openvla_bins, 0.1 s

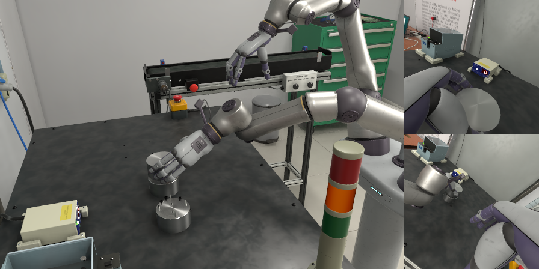R 159 -185 1194, 3 89 45, -94 18 -29, 106, tips 16 -12 136, 28 115 137, 5 116 138, -18 116 134. L -110 85 1051, -67 48 57, 39 -43 81, 82, tips 18 -4 137, 27 -102 138, 6 -102 138, -16 -97 134. Camera 633, -3 -89 -45

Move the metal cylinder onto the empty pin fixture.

128 128 128 128 128 128 255 128 128 128 128 128 128 128 128 128 128 128 128 128 128 128 128 128 128 210 128 129 128 128 126 128 128 126 128 128 126 128
